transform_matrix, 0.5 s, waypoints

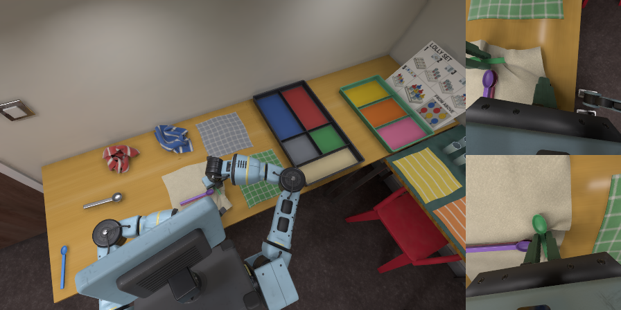R 512 -216 842, 0 0 -100, 15 -99 0, 13. L 376 -180 838, 20 -50 -84, -96 9 -28, 0. Base. Camera 124 -91 1943, 41 -22 -89, -39 -92 4
right matrix: 0.988 0.153 -0.003 0.512 0.153 -0.988 0.002 -0.216 -0.002 -0.002 -1.000 0.842; gripper: 0.013
left matrix: -0.211 -0.956 0.204 0.376 -0.864 0.085 -0.497 -0.180 0.457 -0.281 -0.844 0.838; gripper: 0.000
base: 0.000 0.000 0.000

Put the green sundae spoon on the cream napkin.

right matrix: 0.988 0.154 -0.003 0.524 0.154 -0.988 -0.005 -0.214 -0.003 0.004 -1.000 0.845; gripper: 0.007
left matrix: -0.211 -0.957 0.201 0.376 -0.866 0.087 -0.493 -0.181 0.454 -0.277 -0.847 0.835; gripper: 0.003
